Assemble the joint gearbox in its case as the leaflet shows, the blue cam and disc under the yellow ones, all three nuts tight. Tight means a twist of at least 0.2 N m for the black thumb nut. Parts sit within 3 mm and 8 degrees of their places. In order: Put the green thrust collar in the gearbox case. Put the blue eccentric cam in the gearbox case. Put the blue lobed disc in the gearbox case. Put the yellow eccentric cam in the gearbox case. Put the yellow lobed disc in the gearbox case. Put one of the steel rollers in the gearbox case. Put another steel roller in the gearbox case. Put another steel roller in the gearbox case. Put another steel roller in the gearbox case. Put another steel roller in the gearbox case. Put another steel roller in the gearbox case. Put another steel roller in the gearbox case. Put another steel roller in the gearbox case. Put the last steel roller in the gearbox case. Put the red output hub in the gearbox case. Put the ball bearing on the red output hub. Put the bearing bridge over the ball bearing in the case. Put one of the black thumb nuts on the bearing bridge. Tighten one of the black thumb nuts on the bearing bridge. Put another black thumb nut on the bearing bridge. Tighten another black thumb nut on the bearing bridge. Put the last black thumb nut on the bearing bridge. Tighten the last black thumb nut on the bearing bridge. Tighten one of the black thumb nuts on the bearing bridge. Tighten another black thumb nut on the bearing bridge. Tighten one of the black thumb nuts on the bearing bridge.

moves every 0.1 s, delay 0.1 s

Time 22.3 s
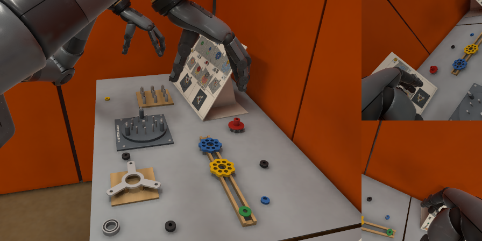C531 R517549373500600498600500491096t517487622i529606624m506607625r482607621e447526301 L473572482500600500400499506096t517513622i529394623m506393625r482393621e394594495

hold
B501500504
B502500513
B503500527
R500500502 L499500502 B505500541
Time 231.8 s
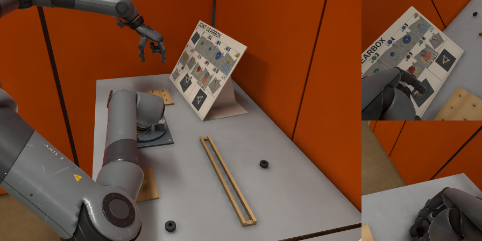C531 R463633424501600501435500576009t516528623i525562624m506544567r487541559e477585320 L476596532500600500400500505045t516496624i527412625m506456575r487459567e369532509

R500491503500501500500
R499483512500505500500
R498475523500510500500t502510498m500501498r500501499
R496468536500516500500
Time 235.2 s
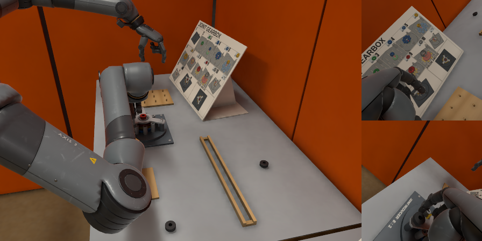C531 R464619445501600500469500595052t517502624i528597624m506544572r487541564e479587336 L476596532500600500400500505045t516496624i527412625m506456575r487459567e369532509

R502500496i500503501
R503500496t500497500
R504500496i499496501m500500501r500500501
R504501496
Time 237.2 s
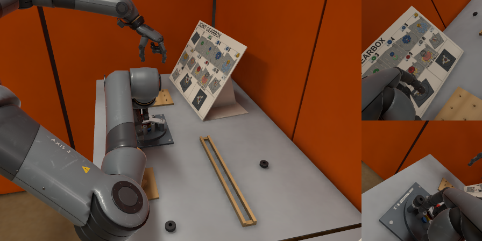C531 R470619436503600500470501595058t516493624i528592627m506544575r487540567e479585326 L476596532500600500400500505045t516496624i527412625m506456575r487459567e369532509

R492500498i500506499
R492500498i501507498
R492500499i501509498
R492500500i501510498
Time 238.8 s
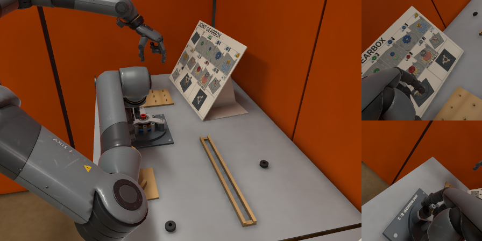C531 R464619439502600500469500595065t517494624i529606623m506544575r487540567e478587330 L476596532500600500400500505045t516496624i527412625m506456575r487459567e369532509

R507500502i499491503
R508501502i499490503
R510501501i499489502
R510501499i499488503
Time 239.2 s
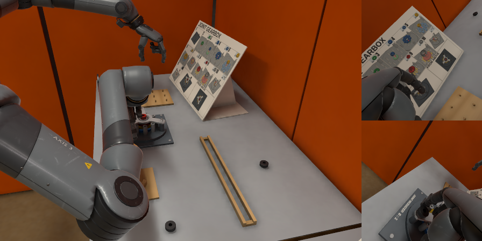C531 R465619441502600501468500595064t517494624i529605623m506544575r487540567e479586331 L476596532500600500400500505045t516496624i527412625m506456575r487459567e369532509

R510501498i498486503
R509500498i498485503
R508500496i498484503
R506500495i498485503 L499499499
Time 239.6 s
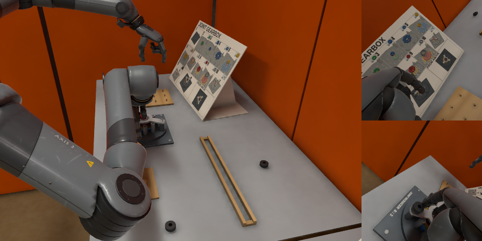C531 R469619441503600500470500595063t517494624i529602624m506544575r487540567e480586331 L476596533500600500400500505045t516496624i527412625m506456575r487459567e369532509

R505500494i498486503
R503499493
R500499493
R500499494i500503499
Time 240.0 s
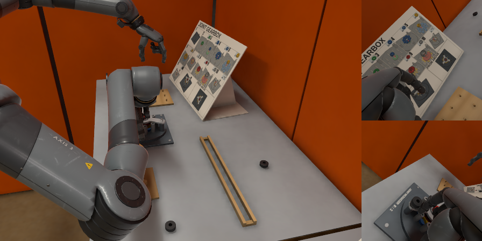C531 R471619439502600500470500595056t516494624i527588627m506544575r487540567e480585329 L476596532500600501400500505045t516496624i527412625m506456575r487459567e369532509

R499500495i501509498
R497500496i501510498
R495500496i501508499 L499500500
R493499496i501508499
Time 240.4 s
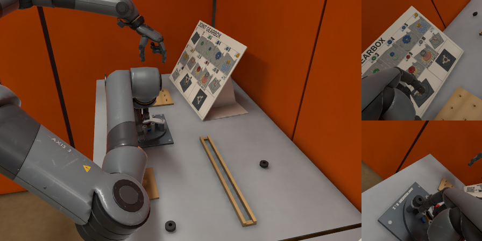C531 R471619437503600500470501595059t516493624i528594626m506544575r487540567e479585327 L476596532500600500400500505045t516496624i527412625m506456575r487459567e369532509

R491499497i501508499
R490499498i501509498 L499499500
R490499499i501510497
R491499500i501512496
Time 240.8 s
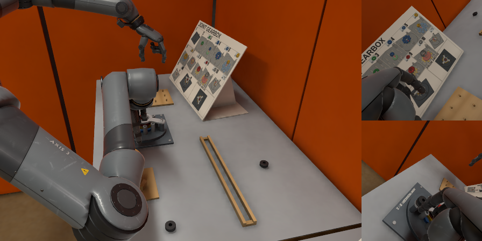C531 R469619435503600500470501595058t516493624i528593627m506544575r487540567e479585326 L476596532500600501400500505045t516496624i527412625m506456575r487459567e369532509

R492499500i501513496
R492499501i501515496 L500500500
R491499503i501515496
R491499504i502517496
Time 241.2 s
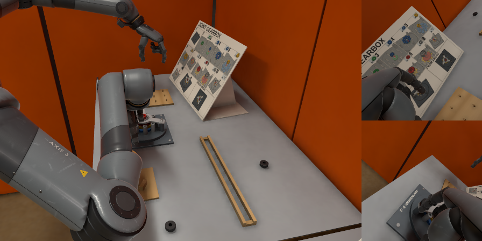C531 R466619434503600500470501595058t516493624i528593626m506544575r487540567e478586325 L476596532500600501400500505045t516496624i527412625m506456575r487459567e369532509

R491499505i502518495
R494499507i502518495
R498499508i501514495
R500500507i501508497
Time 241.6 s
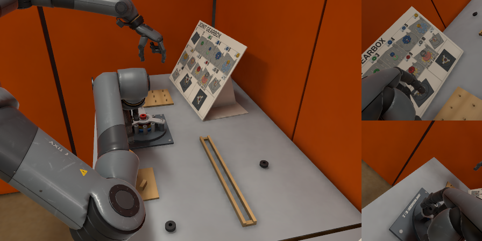C531 R463619436503600500469501595067t516493624i529610621m506544575r487540567e478586327 L476596532500600500400500505045t516496624i527412625m506456575r487459567e369532509

R501501505i500499501
R501501504i499490504
R502500505i499488504 L500500499
R504501504i499489503
